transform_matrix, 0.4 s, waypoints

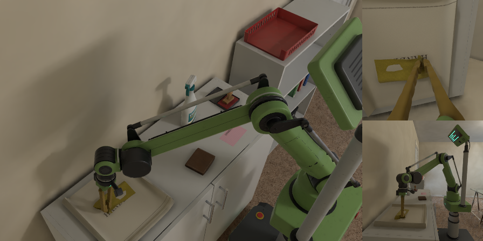R 600 673 32, -1 16 -99, -12 98 16, 2. Camera -21 1006 1258, 43 -52 -74, -75 -66 4
matrix: -0.993 -0.120 -0.014 0.600 -0.121 0.980 0.161 0.673 -0.006 0.162 -0.987 0.032; gripper: 0.002

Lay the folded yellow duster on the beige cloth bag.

matrix: -0.992 -0.123 0.007 0.600 -0.123 0.992 0.003 0.674 -0.008 0.002 -1.000 0.021; gripper: 0.012
